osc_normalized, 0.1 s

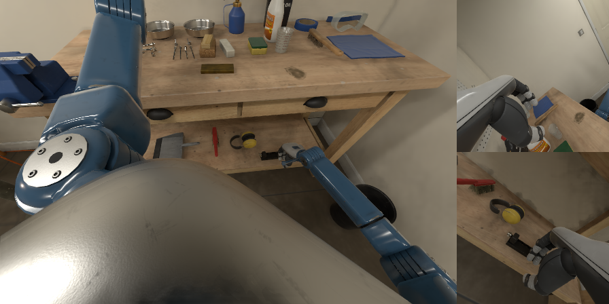R 721 103 357, 2 1 -100, 72 69 2, 32, tips 21 39 177, 33 93 178, 9 93 178, -14 57 93, -31 56 84. L 665 466 1257, 23 -34 -91, -53 75 -41, 54, tips 21 -28 177, 34 -104 178, 9 -104 178, -14 -57 94, -30 -55 84. Camera 113 48 1184, 45 36 -82, 62 -78 0

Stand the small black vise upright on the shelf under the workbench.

[-0.053, -0.052, 0.007, 0.000, 0.000, 0.000, 0.53, 0.000, 0.000, 0.000, 0.000, 0.000, 0.000, 0.000, 0.000, 0.000, 0.000, 0.000, 0.000, 0.000, 0.000, 0.000, 0.000, 0.000, 0.000, 0.000, 0.000, 0.000, 0.20, 0.000, 0.000, 0.000, 0.000, 0.000, 0.000, 0.000, 0.000, 0.000, 0.000, 0.000, 0.000, 0.000, 0.000, 0.000]
